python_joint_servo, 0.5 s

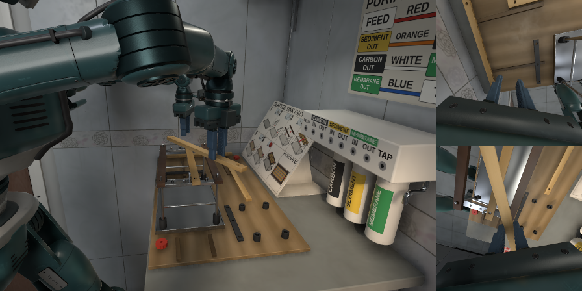R joints 104 -2 -101 72 -73 83 124, 463 80 215, -1 1 -100, 80 61 0, 19. L joints 74 89 -76 101 86 -87 -7, 379 503 158, 2 5 -100, -34 -94 -5, 30. Torso joints 404. Base. Camera 398 -526 432, 11 95 -31, 99 -10 3
right.servo_j([1.808, -0.030, -1.757, 1.255, -1.271, 1.457, 2.166])
right.gripper.move(0.019)
left.servo_j([1.292, 1.547, -1.330, 1.766, 1.505, -1.523, -0.124])
left.gripper.move(0.030)
torso.move(0.404)
base.move(0.000, 0.000, 0.000)

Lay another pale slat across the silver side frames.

right.servo_j([1.821, -0.145, -1.786, 1.225, -1.246, 1.425, 2.617])
right.gripper.move(0.000)
left.servo_j([1.161, 1.525, -1.407, 1.505, 1.509, -1.318, 0.004])
